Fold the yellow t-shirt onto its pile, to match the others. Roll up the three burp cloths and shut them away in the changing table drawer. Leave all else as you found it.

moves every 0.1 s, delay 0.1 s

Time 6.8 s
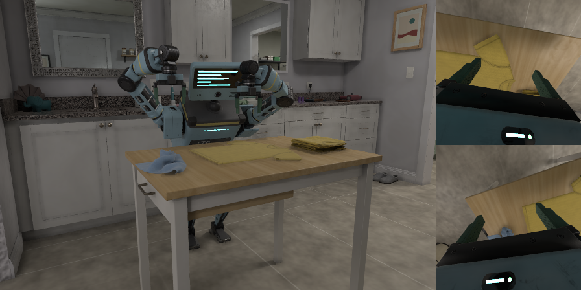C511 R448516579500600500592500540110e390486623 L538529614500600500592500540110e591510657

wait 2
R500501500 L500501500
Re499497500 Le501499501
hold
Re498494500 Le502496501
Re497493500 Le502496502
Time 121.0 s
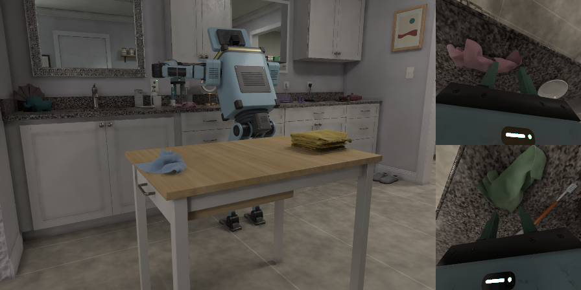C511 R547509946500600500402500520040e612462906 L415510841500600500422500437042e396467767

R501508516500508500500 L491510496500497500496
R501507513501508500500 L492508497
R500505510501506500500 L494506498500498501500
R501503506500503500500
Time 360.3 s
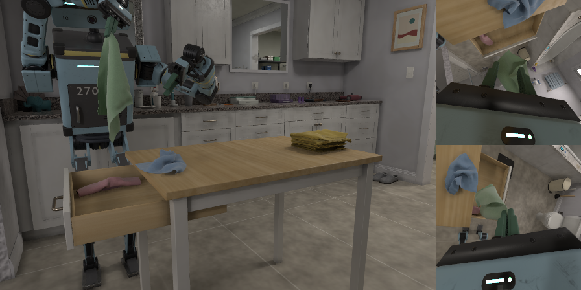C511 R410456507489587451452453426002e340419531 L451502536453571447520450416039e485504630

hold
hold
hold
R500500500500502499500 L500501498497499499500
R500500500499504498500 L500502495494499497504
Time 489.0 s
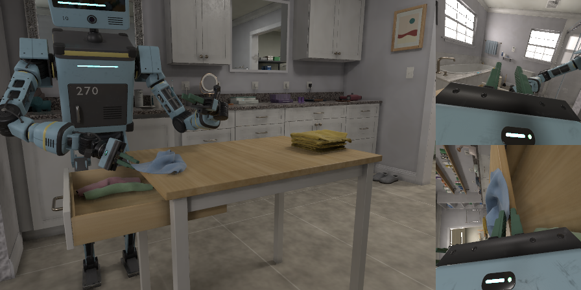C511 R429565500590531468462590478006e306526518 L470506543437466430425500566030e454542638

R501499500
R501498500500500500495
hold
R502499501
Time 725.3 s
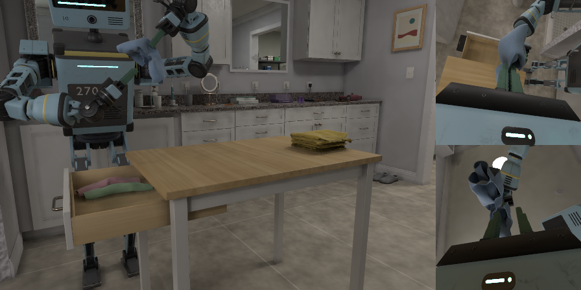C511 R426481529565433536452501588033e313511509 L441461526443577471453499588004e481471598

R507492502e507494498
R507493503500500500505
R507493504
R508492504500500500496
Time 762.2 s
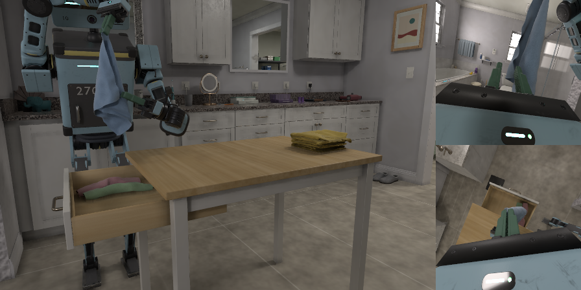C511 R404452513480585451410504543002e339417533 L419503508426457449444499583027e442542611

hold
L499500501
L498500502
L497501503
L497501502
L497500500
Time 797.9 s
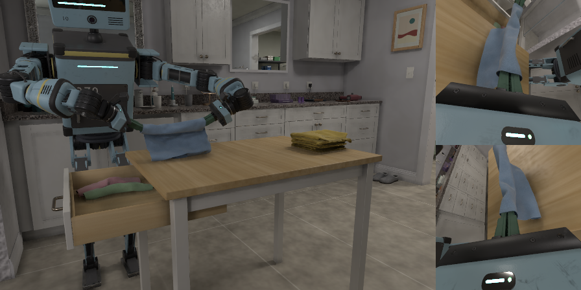C511 R433538519563548561543543421002e324498506 L480538544414548481458455579002e487490618

R493513513 L494513513
R493514513 L494513513
R493514511 L494513512
R494513511 L494513512
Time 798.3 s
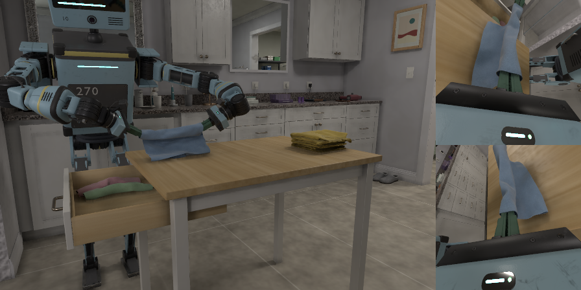C511 R430544525564548561543543421002e320501506 L477544550414548481458455579002e488492624

R494513512 L494513512
R494513511 L495512512
R494513511 L495512511
R494511510 L495511511
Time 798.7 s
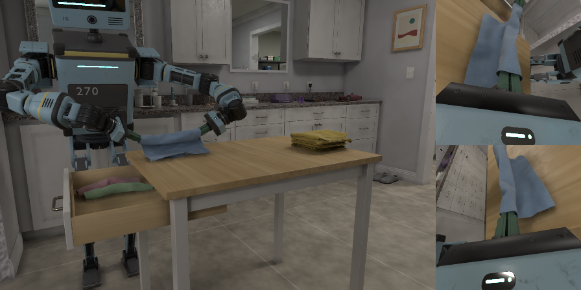C511 R427550530563548561543543421002e318505507 L474550555414548481458455579002e489494629

R494510510 L495511511
R495511510 L494510510
R495511510 L495510510
R495509509 L495509510
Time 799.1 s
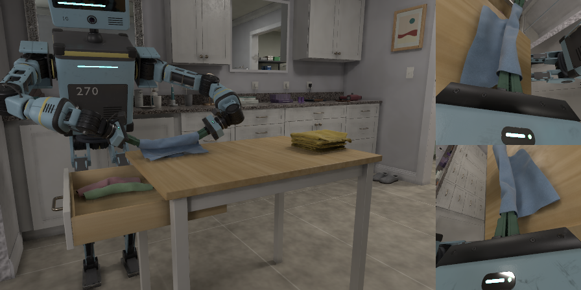C511 R425554534563548561543543421002e316508508 L471554559414548481458455579002e489495633

R495509509e496501500 L495509510
R495509508 L496509508
R496507506 L497507507
R496507505 L497506506
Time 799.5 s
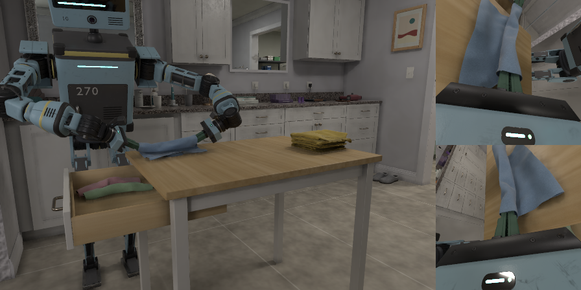C511 R423558538563548561543543421002e314509508 L469558563414548481458455579002e489496636

R497506504 L498505505
R498504503 L499504504
R499503503 L499504503
R499503502
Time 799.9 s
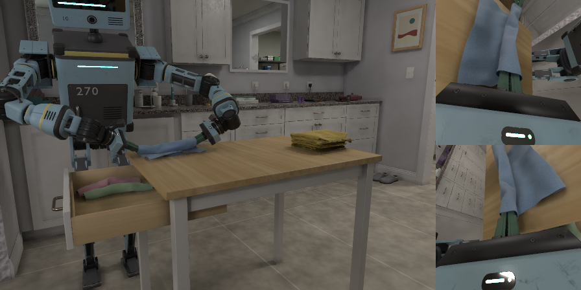C511 R422560540563548561543543421002e313510508 L468560565414548481458455579002e489497637

L500501501
hold
hold
L501500500500500500506
hold
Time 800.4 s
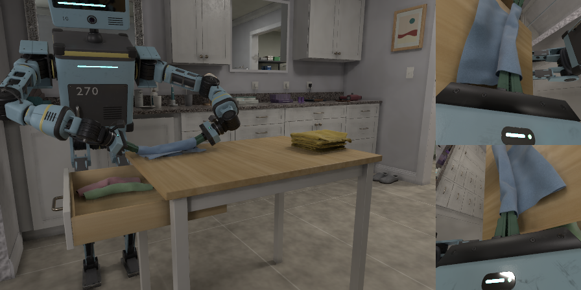C511 R421561540563548561543543421002e313510508 L468560565414548481458455579002e489497638

hold
L501500500
L502501501
L503501502
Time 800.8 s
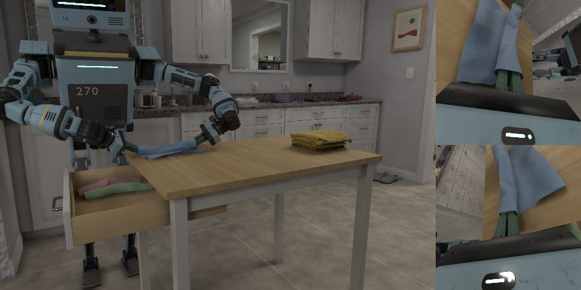C511 R421561540563548561543543421002e313510508 L469561565414548481458455579006e489497637

L504500502
L504499502
L504499503500500499500
L505500503
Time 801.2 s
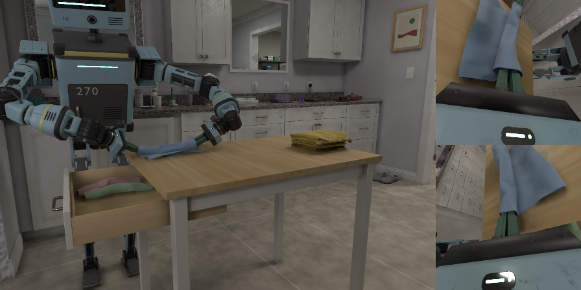C511 R421561540563548561543543421002e313510508 L470561566414548481458455579006e489496638

L505500503500501499500
L505499503500501499500
L506499502501501498500e501494498
L506499503
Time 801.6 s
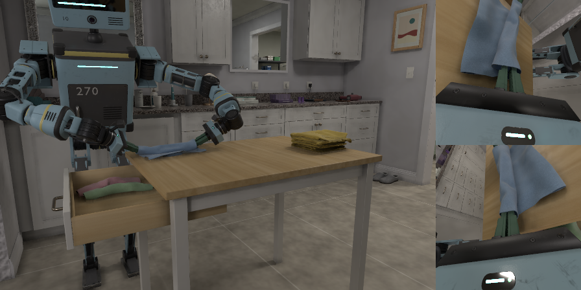C511 R421561540563548561543543421002e313510508 L473560568415549482458456579006e489495638

L506499502500501498500
L505500503500501498500
L505498503500501498500
L505497503499501498500
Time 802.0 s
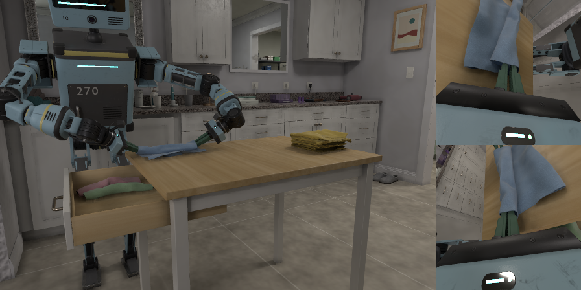C511 R421561540563548561543543421002e313510509 L475560569416552484457456579006e489494638

L505497502499501497500
L505498502499501497500
L505498503499501497500
L504498503499501497500
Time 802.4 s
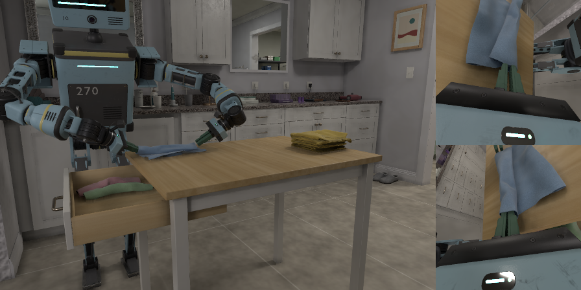C511 R421561540563548561543543421002e313510509 L477559570418555484457459580006e490493639

L502498502
L501499500500500499500
hold
hold
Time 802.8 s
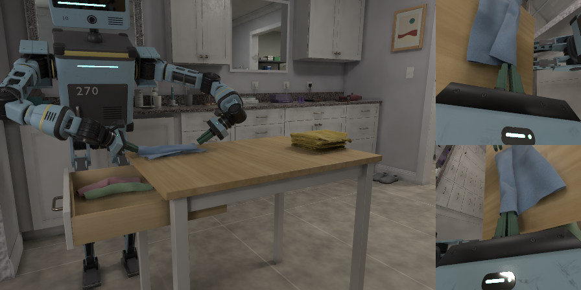C511 R421561540563548561543543421002e313510509 L478558571420557484456461581006e490492640

hold
R500500500500500500515 L500498500499500499503
R500501500500500500506 L501496500498500498500
R499501500 L502495500497500498500
R498500499 L501495500497501498500
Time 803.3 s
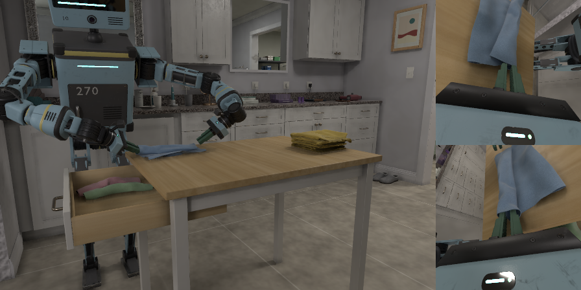C511 R421561540563548561543543421006e313510509 L479557571421559483455463582008e490491642

R497500498 L501494500498501498500
R496500498 L502493500498500498503
R495500498 L503492499497500497500
R495499498 L503492499497500497500
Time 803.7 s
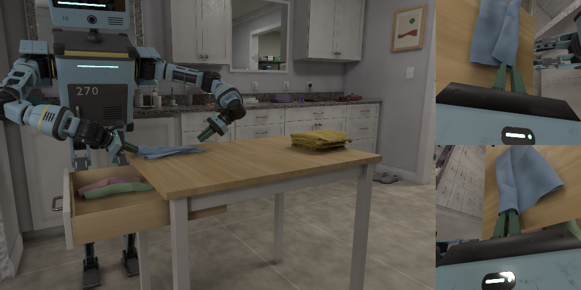C511 R420561539563548561543543421006e312510508 L479554571423561481455468583011e491489644

R495499497 L502492500497500498500
R495499496499500501500 L502492500497500498500
R494499497 L503491500497501497500
R494499497499499501500 L503491499497501497503
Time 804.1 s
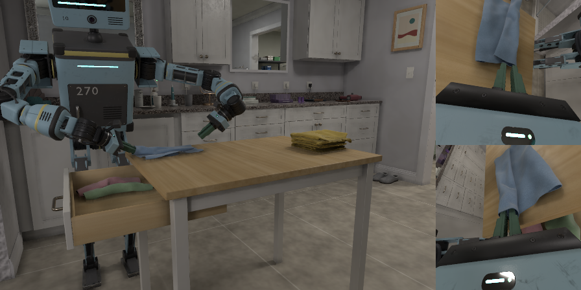C511 R418560538563549560543543421006e309509507 L480551570425563479454474585011e491487647

R494500497498499501500 L502491499498500498500
R495499497498499501503 L502491499498500498500
R495498497498499500500 L502491500497500497500
R495497498497500500500 L502491500497500497500
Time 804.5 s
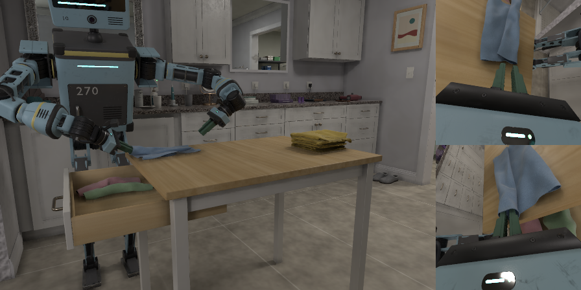C511 R415560537562551560544541420008e308507506 L481547570428565477453479586014e491485650

R495495498497500500500 L502492500497501497500
R496494498496499500500 L501492499497501497503
R497494499495499499500 L501492499497500498500
R497493499495499499504 L501491499497500498500
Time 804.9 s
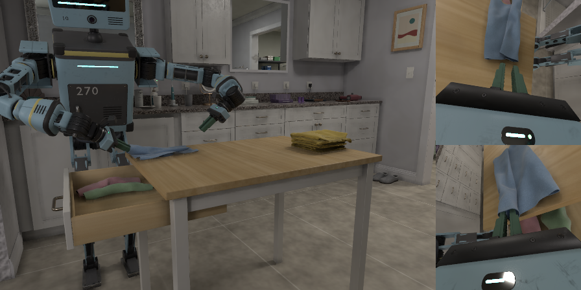C511 R413558536561554558545537418008e306504504 L482543570430567474453485587017e491483652

R497492498495500499500 L501490499497500497500
R498490497495500499504 L501490499497500497504
R498488498494500498500 L501490499496500497500
R499486498493499498500 L501490499496500497500
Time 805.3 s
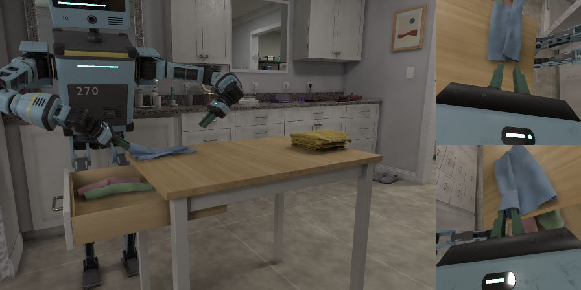C511 R412553535563557553546528415014e304499502 L483538569434569470453492588021e491481655

R499485498493499498500e498480494 L501490499497500496500
R499483498493500498505e498478494 L501490499497500496503
R499483498493500498500e498478494 L501490499496500497500
R499483498493500498500 L501490499496500497500
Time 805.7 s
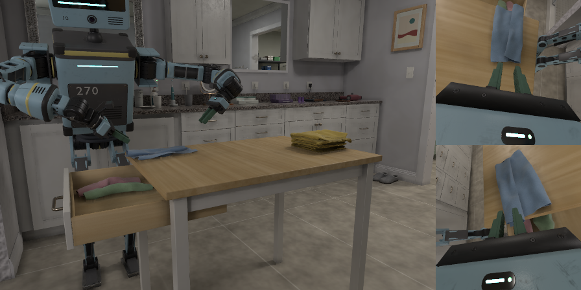C511 R412547534564560547547518413019e303490500 L483534569437571467452499588024e490479658

R500483498493500498500 L501490499497500497500
R500483498493499498503 L501491500497500497504
R500486498493499498500 L501493500497500498500
R500487497494500498500 L501493499498500498500
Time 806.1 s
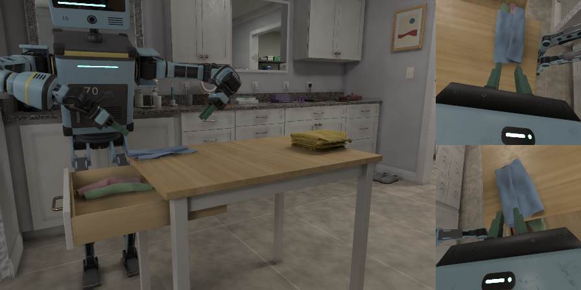C511 R411540533566563541548507412022e303481498 L483530569440572464453505588028e490478661

R499490498495500498500 L500494499498500498500
R499492499496500499500 L500496499498500498500
L500498500
R501499500499500500505 L501499500500500500505
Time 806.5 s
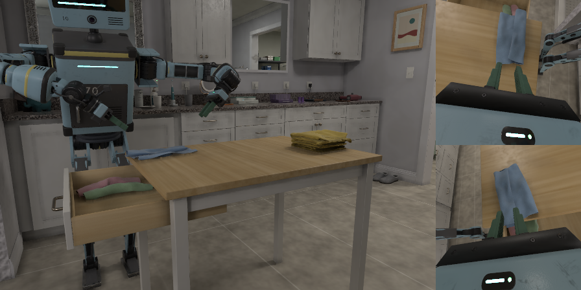C511 R411536532568564536548500412022e302476498 L483528568443572462453509588028e490477662

hold
hold
L499500500500500500497
hold
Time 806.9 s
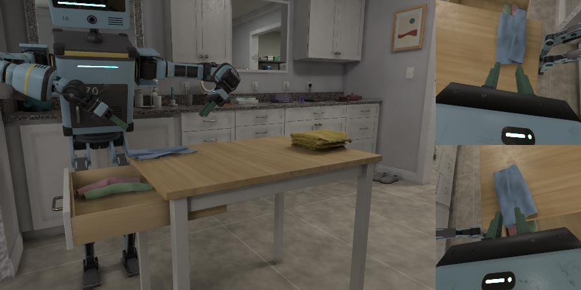C511 R411536532568564536548499412027e303476498 L484528568442572462453509588033e490477662

hold
hold
R501499499496497497503 L505504498498501496500
R502499497492495494500 L509507496495502492500
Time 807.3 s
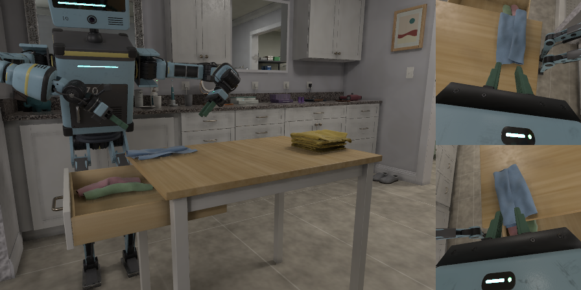C511 R412536532568564536549497413029e302476498 L484529568444573461454511588030e490477662

R502499497490495493496 L510507496494503490504
R502499497490495494497 L510506496495503490500
R503498497490495494500e501495500 L510506495495503490500
R503498497490494493500e501496500 L510506495495503489500
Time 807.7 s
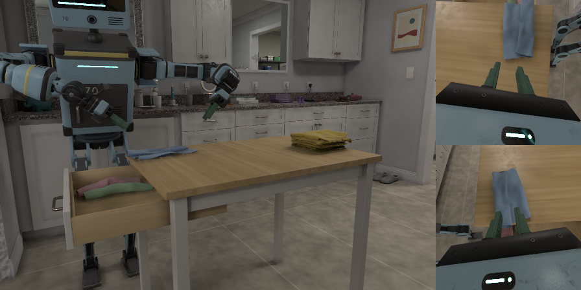C511 R413535531572562532554479419027e302476498 L489532566453578457460525588034e490477662

R503498498490494493500e500498500 L511505496495504489500
R502499498490495494500 L511505496495504489500
R502498498489495493500 L511505495495503489500
R502498498489494493505 L511505495495504489504
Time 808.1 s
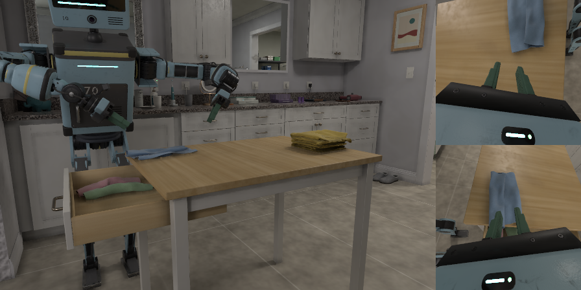C511 R414534530576559528558460429027e302475498 L494534564464581454470537588034e490477662

R502498498489494493500 L512503495495504489500
R503498498489494494500 L512503495495504489500
R503497498489494493500 L512503495495505488500
R503496498488494493500 L512503495495505488500
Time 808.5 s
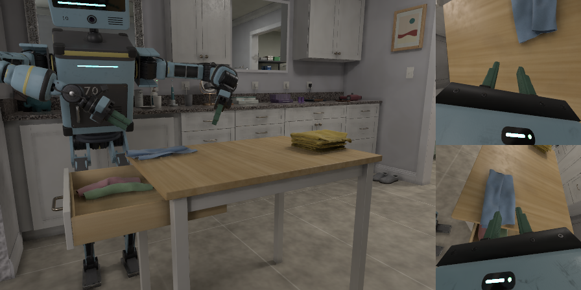C511 R415533529579555526559443442032e301476498 L499535562475583450484548586038e490477662

R502497498488494493500 L511502494495505488500
R502497498488494493500 L512501494495506487500
R502497498487494493500 L512500494495506486500
R502497498487494493504 L512500494495506486504
